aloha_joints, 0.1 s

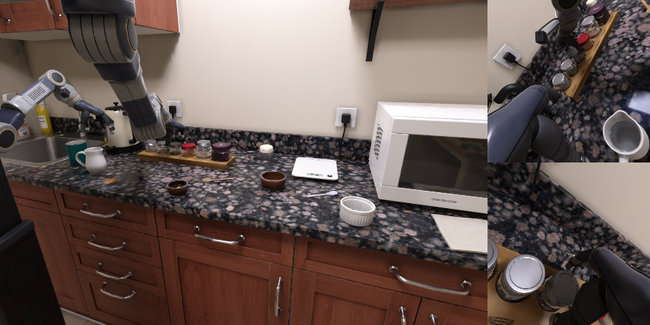R joints -7 46 -14 46 -20 -67 52, 675 -150 64, 0 -3 -100, 87 -50 1, 75, tips 16 1 124, 24 92 125, 6 91 125, -10 40 63, -22 40 56. L joints 18 38 -20 79 40 -89 -42, 560 142 152, -3 0 -100, -61 79 1, 95, tips 15 9 124, 24 -101 125, 6 -102 125, -10 -40 66, -21 -39 60. Torso joints 758. Base. Camera -488 -507 409, 94 4 -35, 4 -100 -1
[0.306, 0.661, -0.358, 1.375, 0.706, -1.548, -0.730, 0.99, 0.015, 0.009, 0.124, 0.024, -0.101, 0.125, 0.006, -0.102, 0.125, -0.010, -0.040, 0.066, -0.021, -0.039, 0.060, -0.119, 0.800, -0.246, 0.806, -0.352, -1.173, 0.913, 0.79, 0.016, 0.001, 0.124, 0.024, 0.092, 0.125, 0.006, 0.091, 0.125, -0.010, 0.040, 0.063, -0.022, 0.040, 0.056, 0.758, 0.000, 0.000, 0.000]

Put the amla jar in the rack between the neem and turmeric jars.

[0.306, 0.661, -0.358, 1.375, 0.706, -1.548, -0.730, 1.00, 0.015, 0.009, 0.125, 0.024, -0.101, 0.125, 0.006, -0.102, 0.125, -0.010, -0.040, 0.066, -0.021, -0.039, 0.059, -0.118, 0.807, -0.242, 0.843, -0.345, -1.212, 0.892, 0.79, 0.016, 0.001, 0.124, 0.024, 0.092, 0.125, 0.006, 0.092, 0.125, -0.010, 0.040, 0.064, -0.022, 0.040, 0.058, 0.758, 0.000, 0.000, 0.000]
